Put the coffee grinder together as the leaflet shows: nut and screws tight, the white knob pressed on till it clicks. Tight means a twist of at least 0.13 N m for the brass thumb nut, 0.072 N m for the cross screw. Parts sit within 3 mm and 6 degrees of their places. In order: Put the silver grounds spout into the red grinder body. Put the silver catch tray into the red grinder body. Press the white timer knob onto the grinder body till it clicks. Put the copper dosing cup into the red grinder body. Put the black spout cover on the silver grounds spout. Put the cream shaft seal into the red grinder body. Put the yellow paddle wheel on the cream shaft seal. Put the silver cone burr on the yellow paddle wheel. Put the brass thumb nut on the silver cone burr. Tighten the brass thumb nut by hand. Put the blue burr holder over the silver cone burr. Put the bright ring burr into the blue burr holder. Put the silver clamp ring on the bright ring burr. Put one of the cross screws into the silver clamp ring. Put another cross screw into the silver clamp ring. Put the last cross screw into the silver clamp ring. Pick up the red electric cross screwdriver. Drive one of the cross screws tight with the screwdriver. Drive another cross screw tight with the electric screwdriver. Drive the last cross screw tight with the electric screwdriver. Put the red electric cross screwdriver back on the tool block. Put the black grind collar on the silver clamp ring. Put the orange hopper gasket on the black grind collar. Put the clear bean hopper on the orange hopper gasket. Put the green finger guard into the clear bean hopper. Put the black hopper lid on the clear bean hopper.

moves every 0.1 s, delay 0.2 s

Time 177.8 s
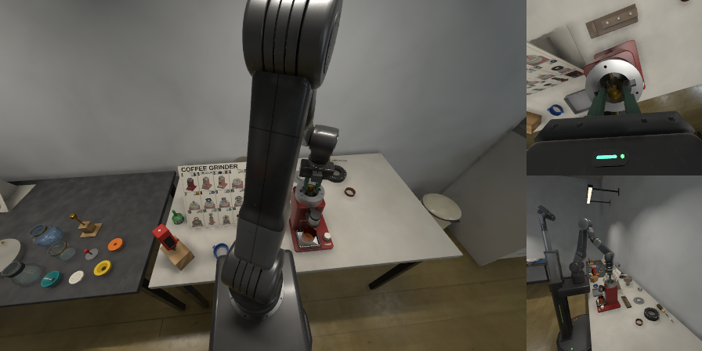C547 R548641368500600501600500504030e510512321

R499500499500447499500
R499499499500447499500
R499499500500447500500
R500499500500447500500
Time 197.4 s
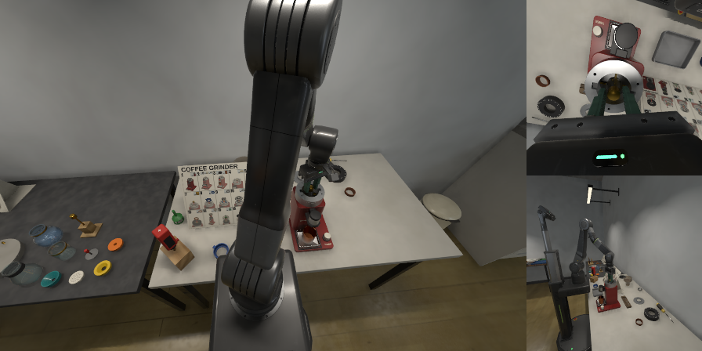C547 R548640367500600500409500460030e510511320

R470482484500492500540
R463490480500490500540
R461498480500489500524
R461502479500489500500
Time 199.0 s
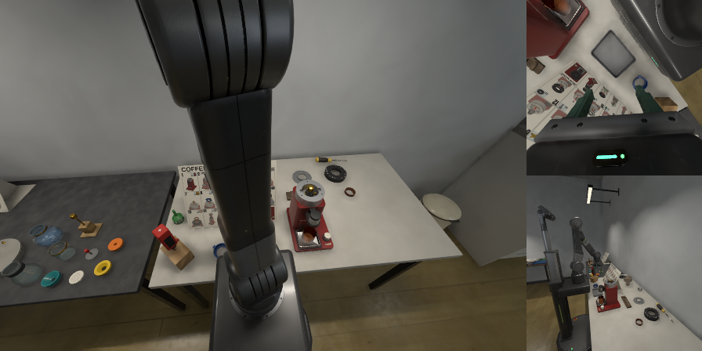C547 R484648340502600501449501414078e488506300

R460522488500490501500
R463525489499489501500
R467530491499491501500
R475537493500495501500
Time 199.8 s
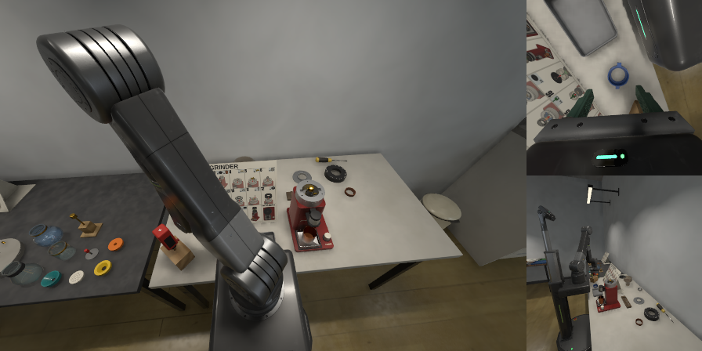C547 R459675332501600500469501405078e444526322

R497531498e465535516
R498526497
R498520497e473529510
R500514498e511505528
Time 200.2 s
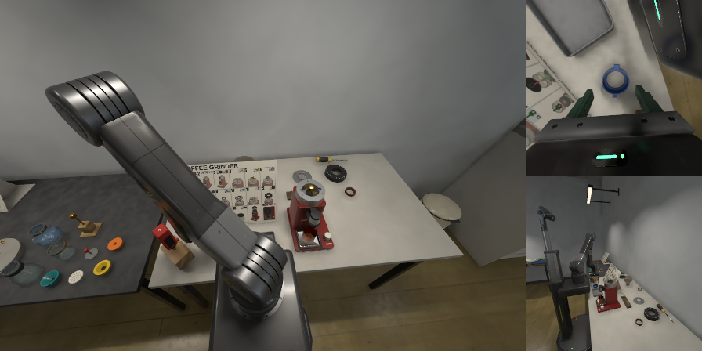C547 R457688331501600500468501405078e428542330

R501506499e522494526
Re526491524
R501505499e525491524
Re525491524
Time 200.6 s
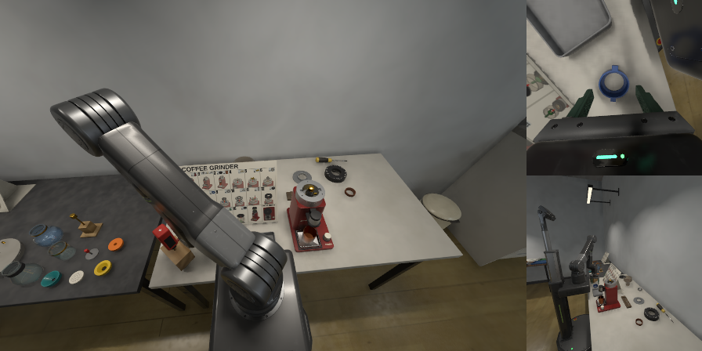C547 R457691330501600500468501405078e424546331

hold
hold
R501506500500500500503
R502509500
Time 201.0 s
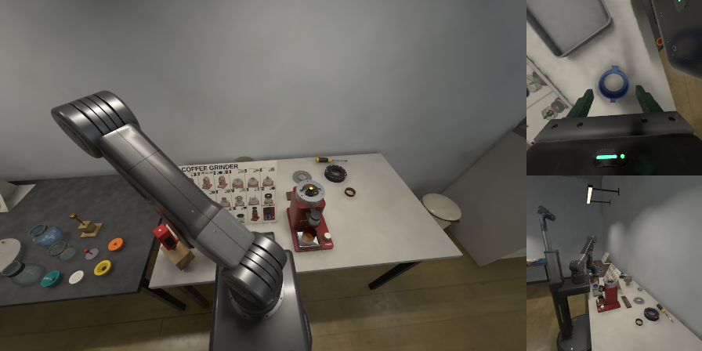C547 R457693330501600500468501405078e423548331

R502512500
R501512500
R501510500500500500496
R501506500
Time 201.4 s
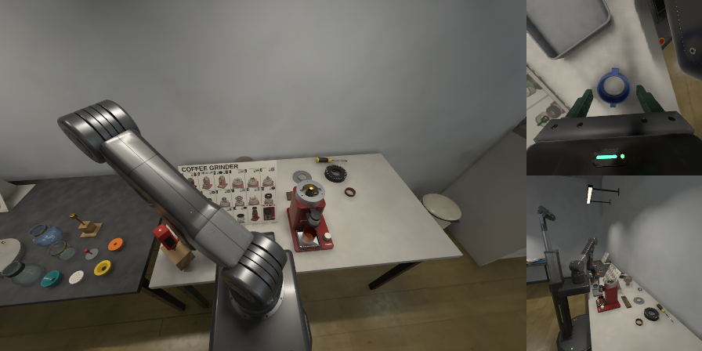C547 R457698330501600500468501405081e419555334

R501503500
R501501500500500501505
R501500499500500501514
R501499499500500500500
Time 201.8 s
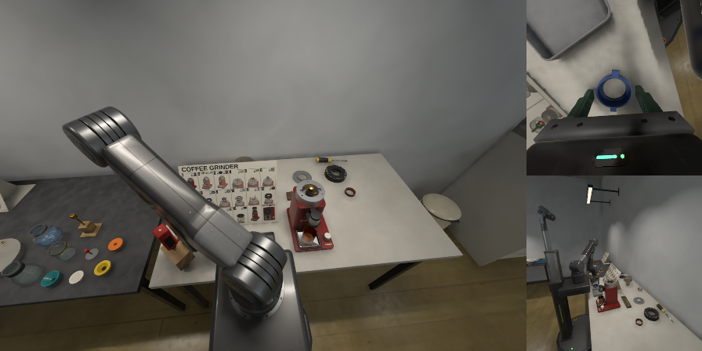C547 R457700330501600500468501405076e418558336

hold
R501500500500500500496
R501500500
hold
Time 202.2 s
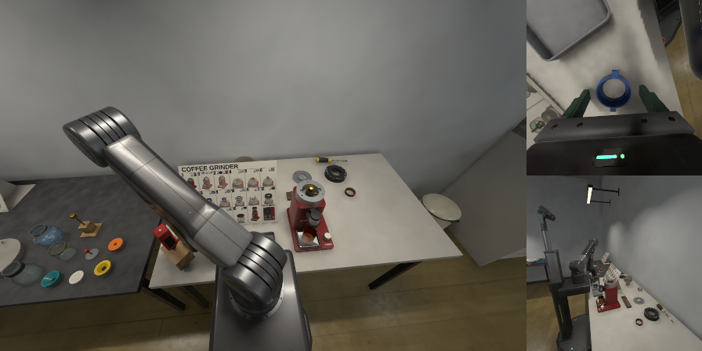C547 R457700330501600500468501405090e418557335

hold
hold
hold
R502499500
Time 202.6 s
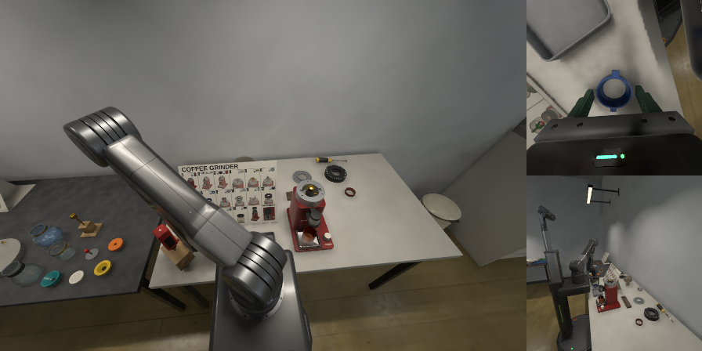C547 R457700330501600500468500405076e418558335

hold
hold
hold
R501499500500500500494
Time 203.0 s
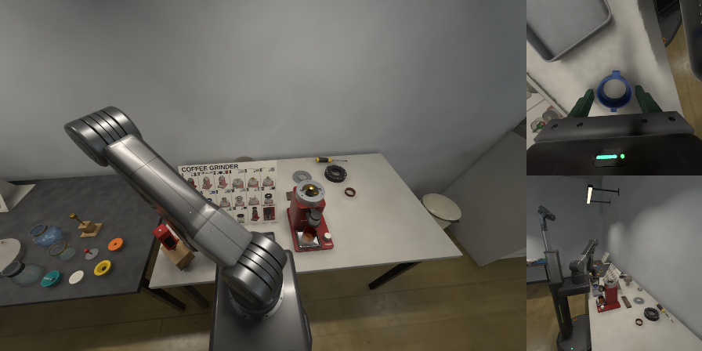C547 R458699330501600500468500405076e418557336

R502498500
R502498499
R501499499500500500504
hold
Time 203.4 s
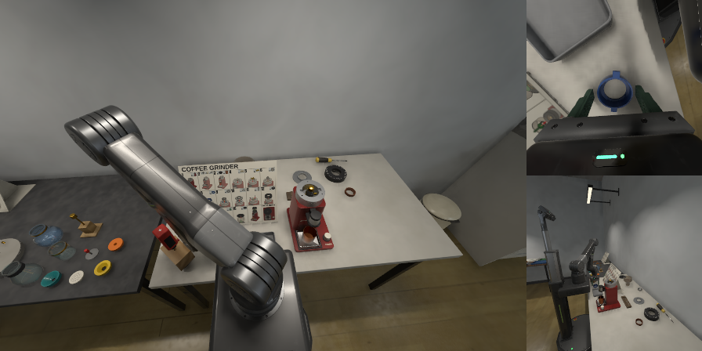C547 R458699330501600500468500405072e418557336

hold
R501500500500500500492
hold
hold
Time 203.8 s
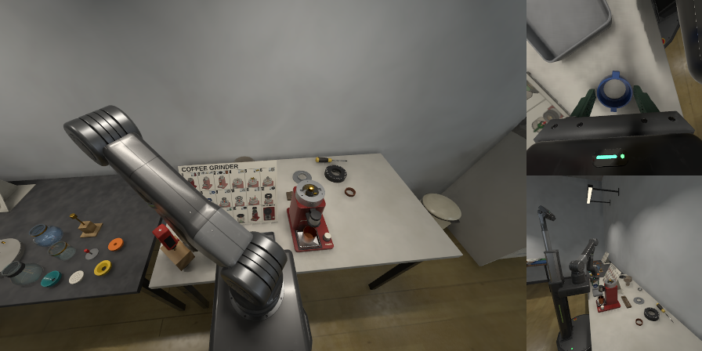C547 R458699330501600500468500405070e418557335

hold
hold
hold
hold
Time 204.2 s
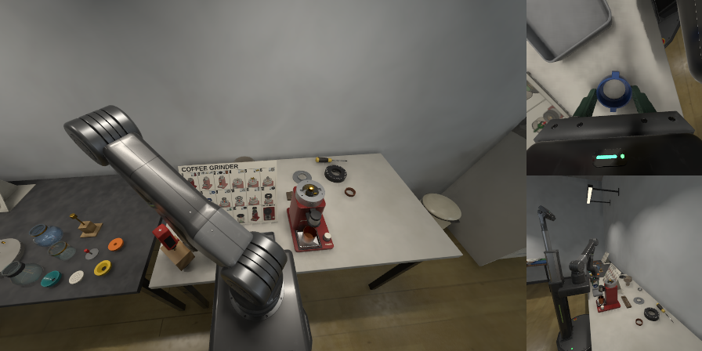C547 R458699330501600500468500405063e418557336

hold
R502488500
R503475500
R504463501
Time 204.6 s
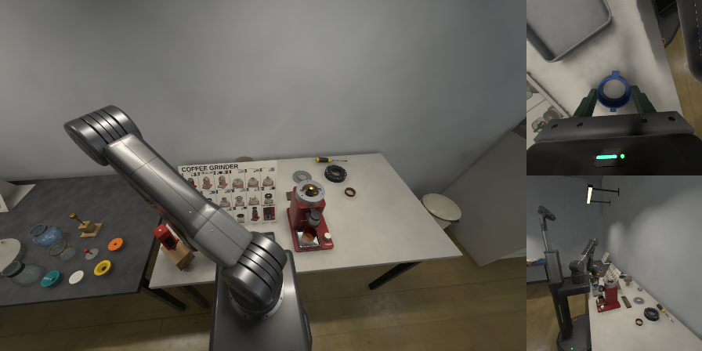C547 R458697330501600500468500405063e420554335

R503456501
R502454501500500501500
R504455502
R509456503
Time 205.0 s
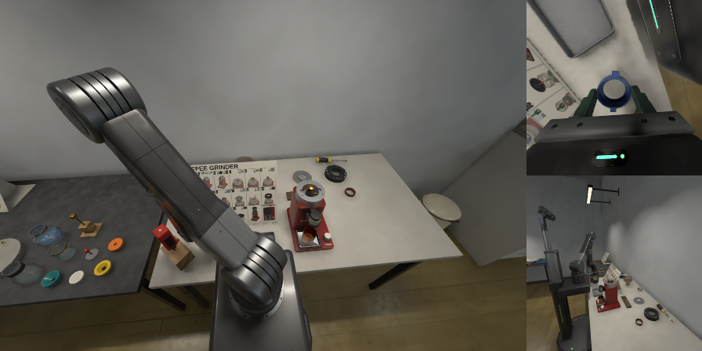C547 R459679331500600500468500405063e439530325

R514457504500499499500
R521461507500497499500
R528464509500495500500
R532467511500494500500
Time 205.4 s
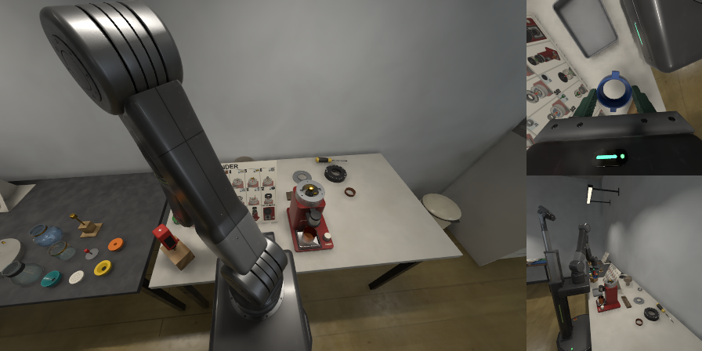C547 R465660333500600500471500404063e467512310

R533469512500494500500
R533470513500495499500
R533470513500495499500
R534470512500494499500
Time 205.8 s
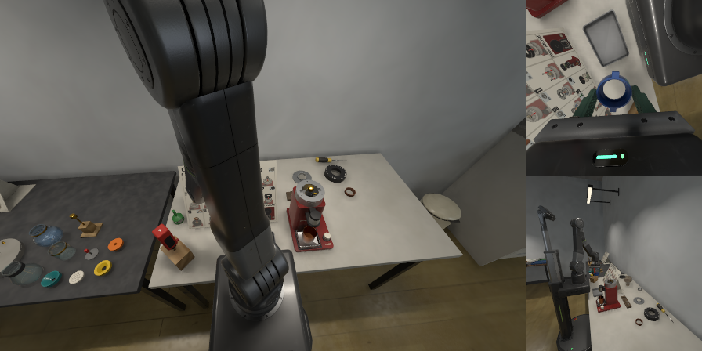C547 R479646338500600500479500402063e490506296

R534470512501494499500
R534472513501494499500
R535476515500494499500
R537483518500493499500
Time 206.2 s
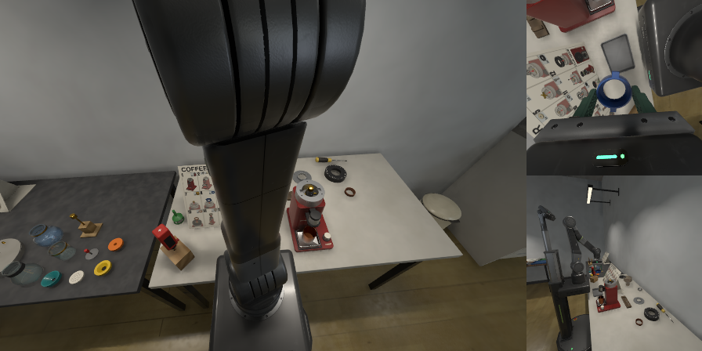C547 R494632343500600501488501401063e498506281

R539491521500492499500
R541496522500491499500
R543498522500491499500
R544499522500492499500
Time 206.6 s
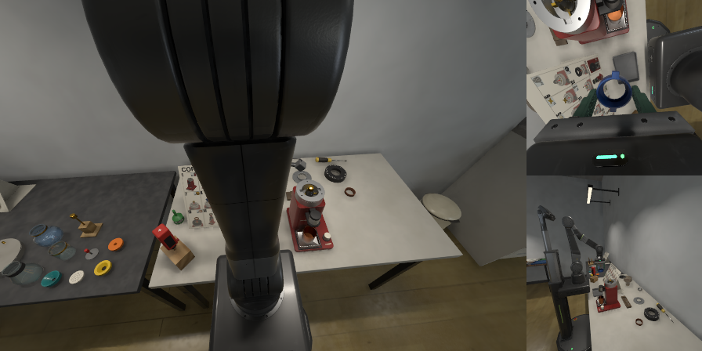C547 R511627351499600501499501400063e496505285

R544499522500492499500
R544499522500491499500
R544500522500491499500
R542505521500492499500
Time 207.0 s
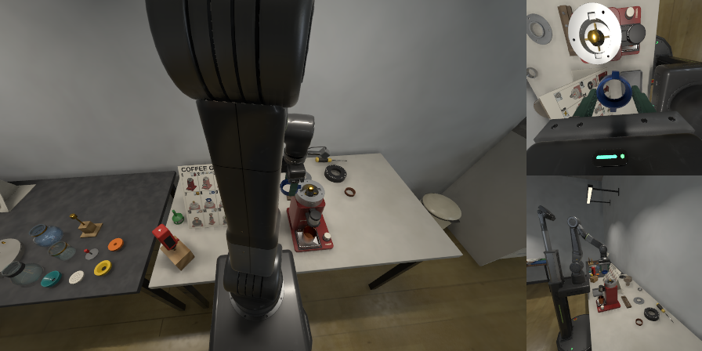C547 R527626359499600501510501401063e497506295

R539511519500492499500
R528520514
R516527507
R508525502
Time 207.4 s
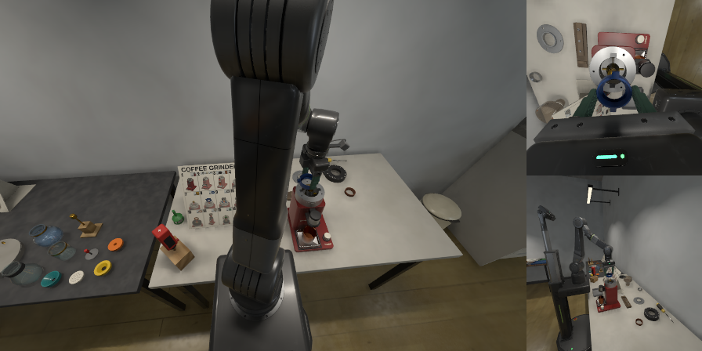C547 R546630367499600500522501403063e506509312

R504518500
R501509500
hold
hold
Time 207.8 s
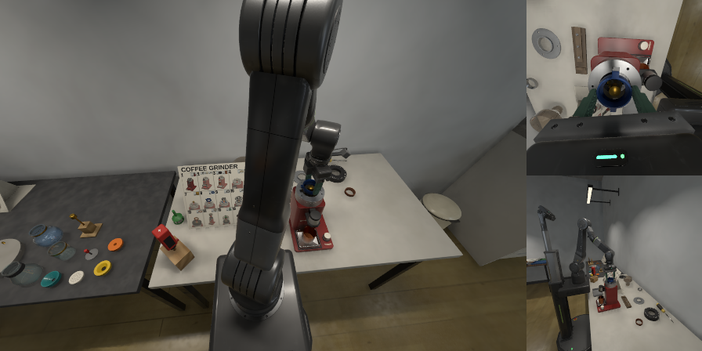C547 R548639368500600500522500403063e510511319

hold
hold
hold
R499500499
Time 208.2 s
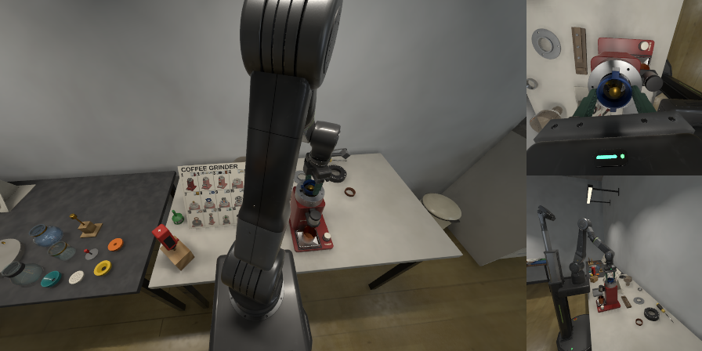C547 R548638368500600501522501403063e510511319

R498500499
hold
hold
hold
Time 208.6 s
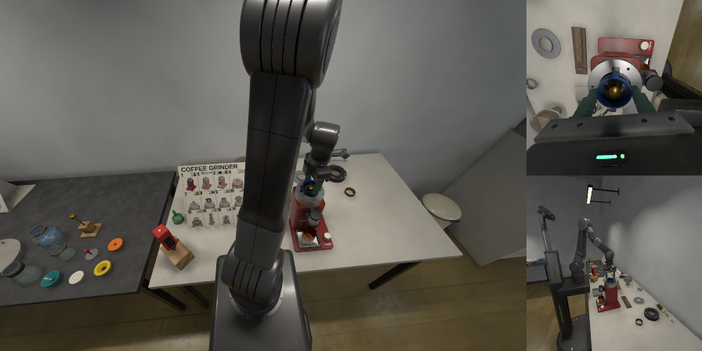C547 R548639368500600501522501403063e509511319

R500500499500499500500
R500501499500498500500
R499503499
R499504499
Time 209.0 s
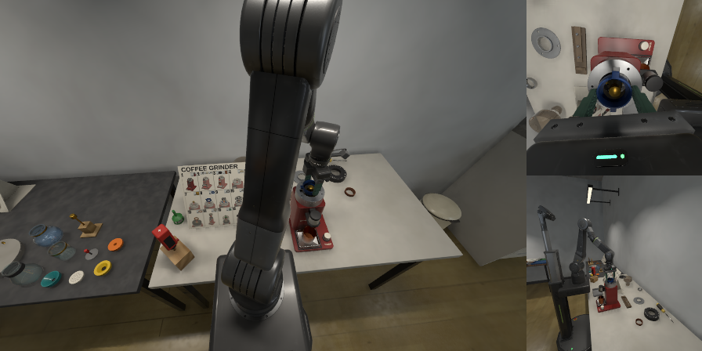C547 R548639368500600501524501403063e510511319

R499504499
R499504499
R499504499
R499504499
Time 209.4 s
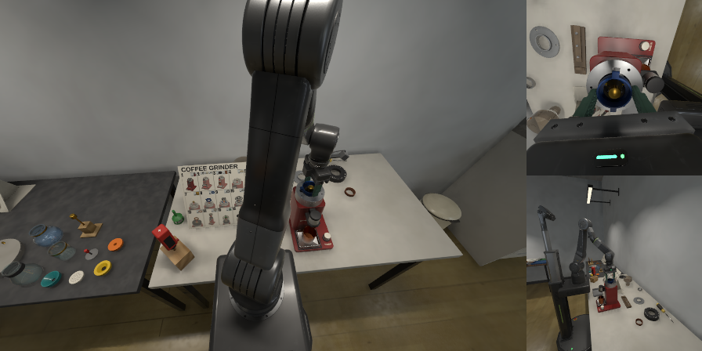C547 R548641368500600501524501403063e510512321

R499504499
R498504499
R497503499
R497503499
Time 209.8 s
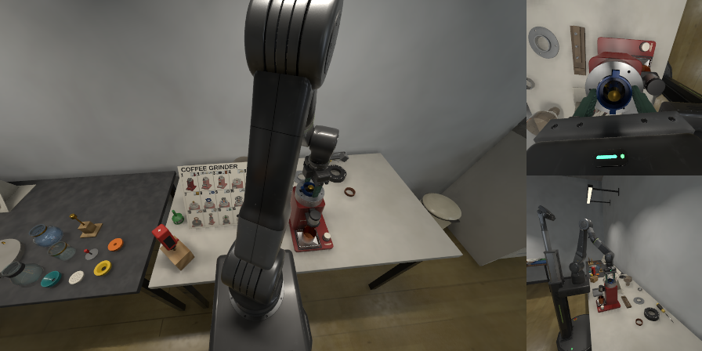C547 R548642368500600501524501403063e511512322

hold
hold
hold
R499498500501499500500
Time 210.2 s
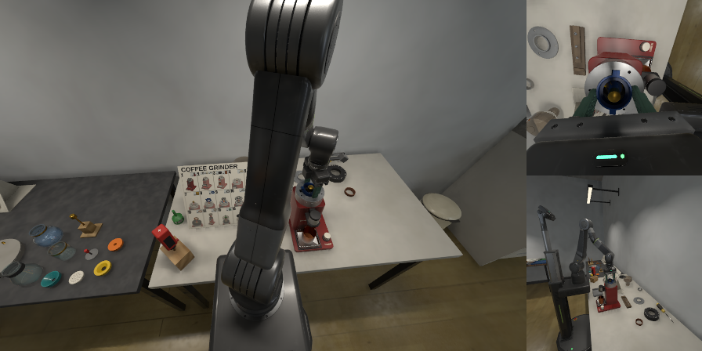C547 R548643368500600501524501403063e511512322

R499495500502499500500
R500493500502499499500
R500494500501500497500
R500497499500500495500
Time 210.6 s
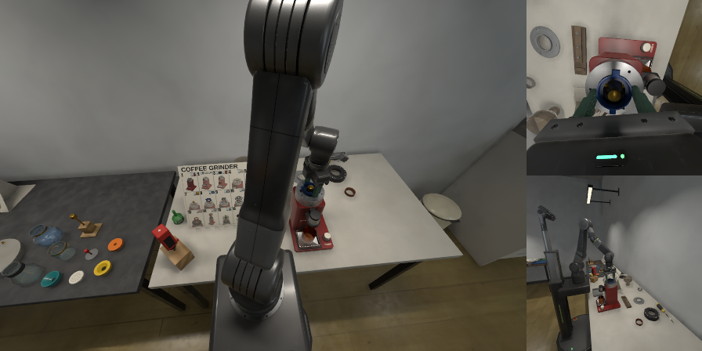C547 R548641368501600503526502403063e510512320

R500499499500500494500
R499501499501500494500
R499501499501500494500
R499500500500500496500
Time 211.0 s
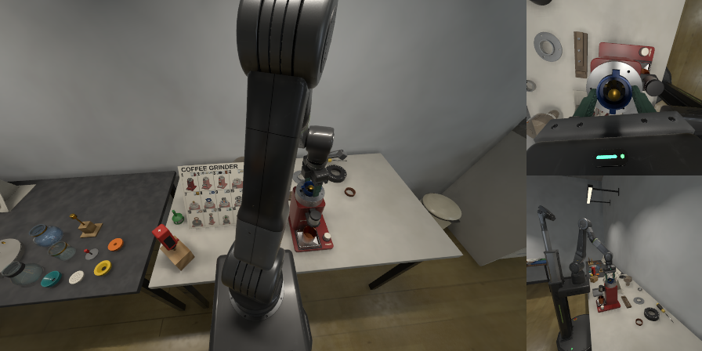C547 R548641368509600503525501403063e508511319

R499499500500500498500
R500500500
hold
hold
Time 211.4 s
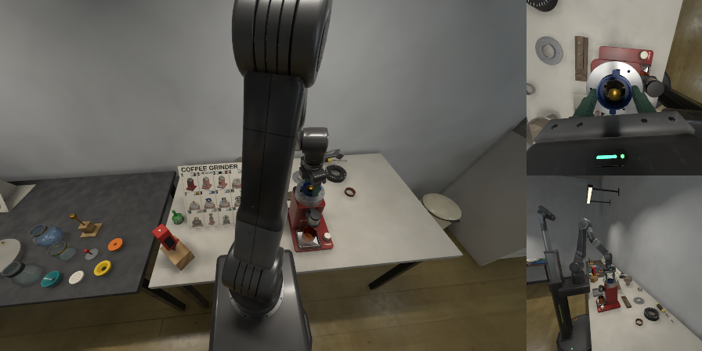C547 R548641368513599503526500403063e507511319

hold
R499500499501500499500
R499501499502500497500
R499502498501500496500
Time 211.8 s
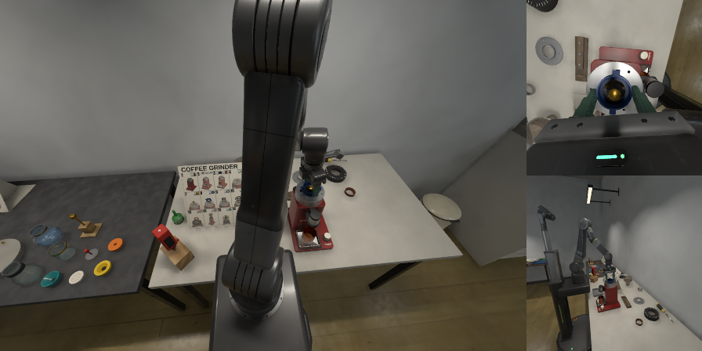C547 R548641368514599504526500403063e507511319

R499502499501500496500
R499502499500500496500
R499501499500500497500
R500501500501500498500
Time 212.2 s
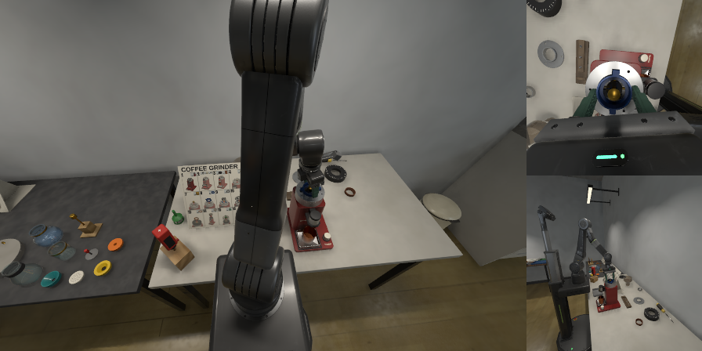C547 R548642367520598505525500403063e506511320

R500501500
R500501499500500499500
hold
hold
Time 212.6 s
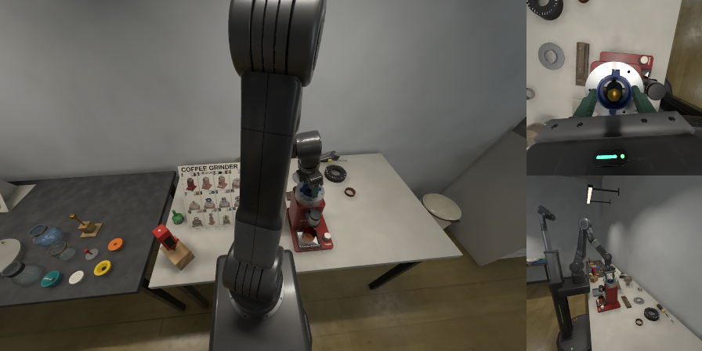C547 R548643368522597506526500403063e506511320

R500500499499500500506
hold
hold
R499500499500500500500
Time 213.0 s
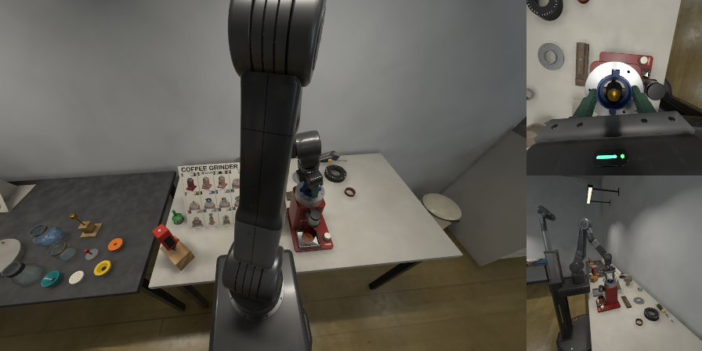C547 R548643368522597505525499403063e506511320

R499500500
hold
hold
hold
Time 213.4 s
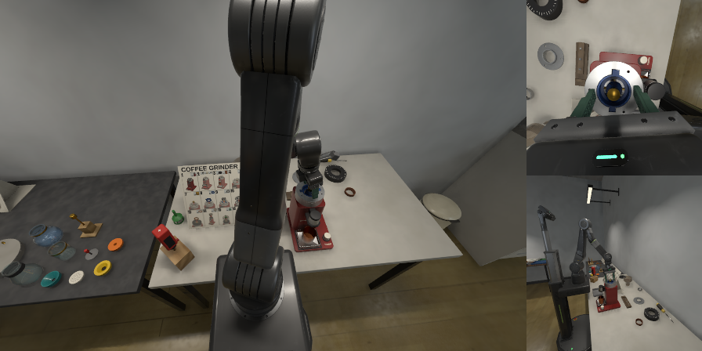C547 R548643368522597505525499403069e506511320

hold
hold
R498488499
R497476500500499500500
